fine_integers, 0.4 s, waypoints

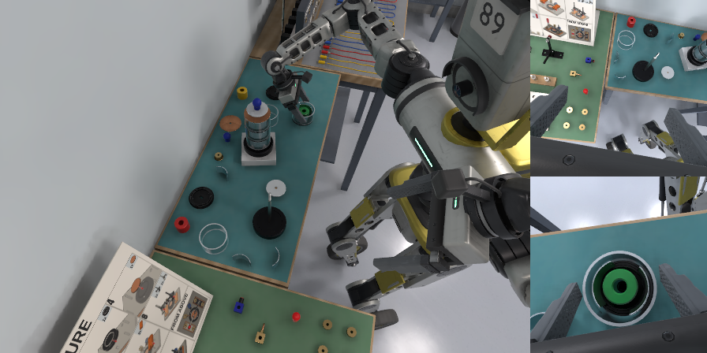R 212 -436 44, -49 21 -84, 39 92 0, 88. L 291 170 426, 50 -32 -80, -54 -84 0, 110. Base. Camera 511 325 867, -11 -53 -84, -98 21 -1
21195,-43567,4383,-5103,-25322,-1489,8834,29139,16979,42591,27137,-7940,8919,11000,0,0,0

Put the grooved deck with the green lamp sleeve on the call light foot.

21232,-43499,4118,-4561,-25144,-1390,8772,29093,17031,42591,27166,-7920,8904,11000,-1,-3,-4
